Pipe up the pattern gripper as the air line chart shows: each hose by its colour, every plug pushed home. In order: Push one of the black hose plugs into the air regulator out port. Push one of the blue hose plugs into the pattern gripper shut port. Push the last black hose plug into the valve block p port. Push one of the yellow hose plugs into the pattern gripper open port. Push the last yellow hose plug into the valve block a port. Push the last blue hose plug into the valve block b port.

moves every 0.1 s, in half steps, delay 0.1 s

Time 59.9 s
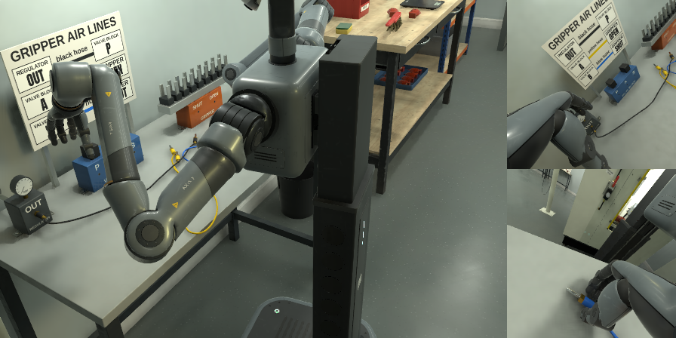C531 R492701646508599507560501420025t516526624i525567625m506566624r487540566e541604663 L387632508501600497568497427096t517513622i529394623m506393625r482393621e441646438

Rt500503500i500497500m500499501
Rt500505500i499494500m500496501
hold
Rt500505500i499494500m500496501
R498502503t500505500i499494500m500496500
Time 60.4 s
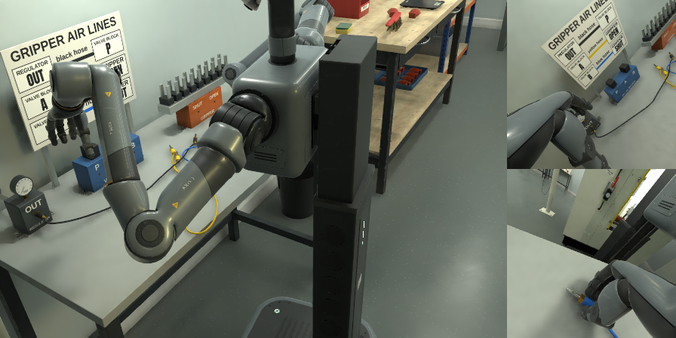C531 R492701646508599507560501420017t516530624i525563625m506564624r487540566e541604663 L387632508501600497568497427096t517513622i529394623m506393625r482393621e441646438

Ri499494500m500496500
R501502503501502498500t500499500i500499499m500495500
Rt501505499i500496499m500499500
Rt502512497i500494498m500498499r500500498
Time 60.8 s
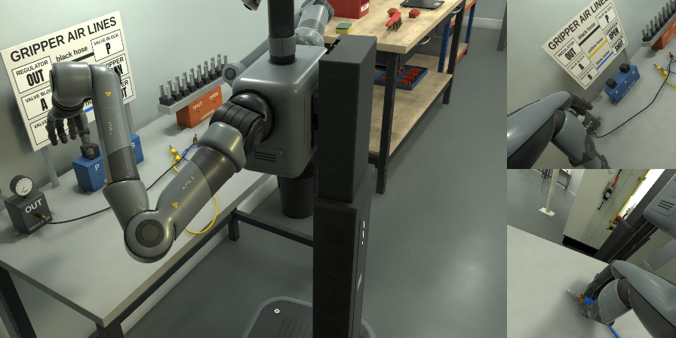C531 R492701646508599507559501419012t516531624i525559625m506560624r487540566e541604663 L387632509501600497568497427096t517513622i529394623m506393625r482393621e441646438

Rt502519494i499491497m500496498r500500497
Rt502519493i499490496m500494497
Rt502519493i499489496m500493497r500500497
R500496500t503518494r500500497
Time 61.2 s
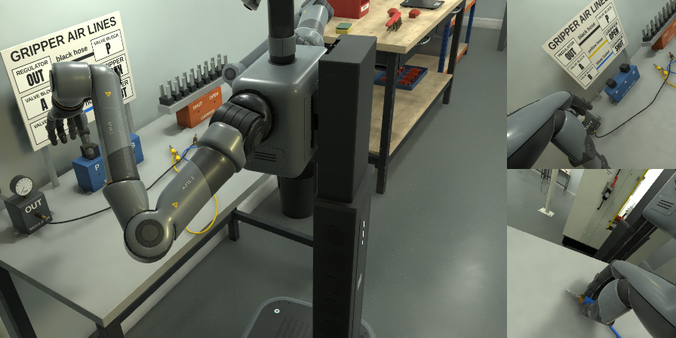C531 R492701647508599507559501419009t516533624i525558625m506560624r487540564e541604663 L387632509501600497568497427096t517513622i529394623m506393625r482393621e441646438

R499488502
R499476502r500500497
R502468504
R505466525
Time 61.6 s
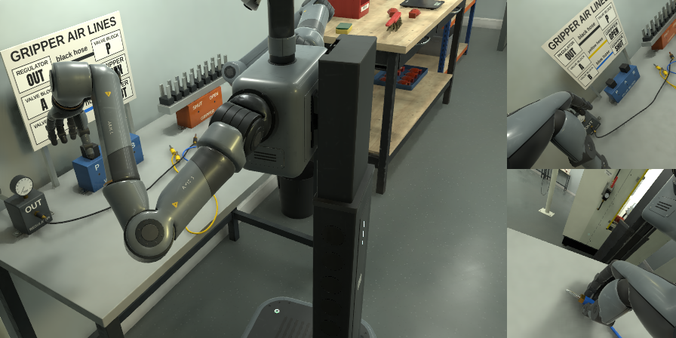C531 R492699647508599507559501419009t516533623i524558625m506560624r487540561e542603662 L387632509501600497568497427096t517513622i529394623m506393625r482393621e441646438

R509470552500496500500r500501498
R511476570502486501500
R512478578503476502500
R514482579505470503500r500501499
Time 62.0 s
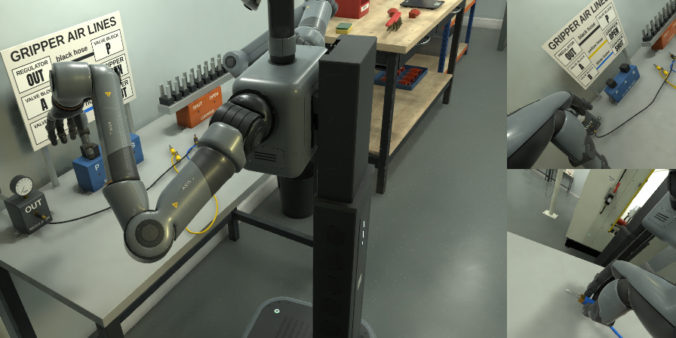C531 R494692656507599508563502422009t516533623i524558625m506560624r487541558e544599661 L387632509501600497568497427096t517513622i529394623m506393625r482393621e441646438

R513486581505468503500
R513490581505468503500
R513494584505468503500
R515496585503468502500
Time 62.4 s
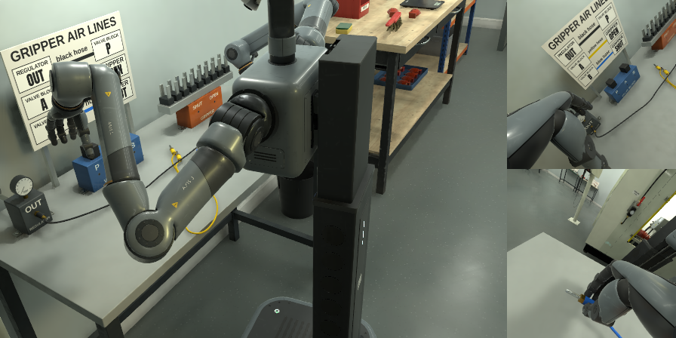C531 R496689674502599512579506438009t516533623i524558625m506560624r487542557e545598660 L387632508501600497568497427096t517513622i529394623m506393625r482393621e441646438

R515498585502470504500
R513498584504470505500
R513498584504468505500
R512498583504468505500
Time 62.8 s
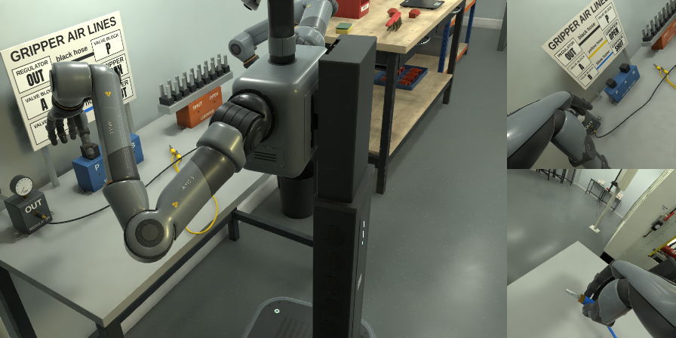C531 R499688692496599513590509458009t516533623i524558625m506560624r487542557e544598660 L387632509501600497568497427096t517513622i529394623m506393625r482393621e441646438

R512498583504468505500
R513498584504468505500
R513498581504470505500
R511498573502472504500
